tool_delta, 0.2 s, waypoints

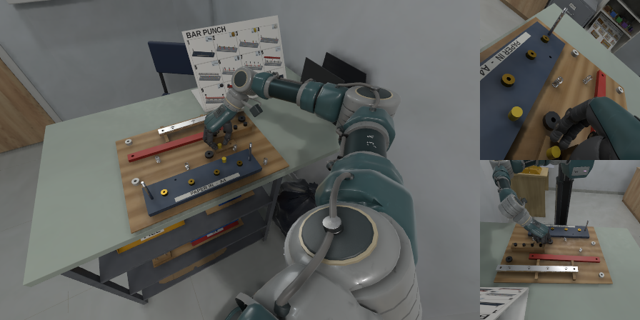R -69 509 509, 0 100 0, -92 0 -39, 21, tips 15 29 124, 23 65 125, 6 64 126, -10 40 66, -21 39 60. Base. Camera 1346, 0 76 65, 100 0 0

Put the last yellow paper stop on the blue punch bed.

R500500502500500500493t500504500i500497500m500495499l500500500
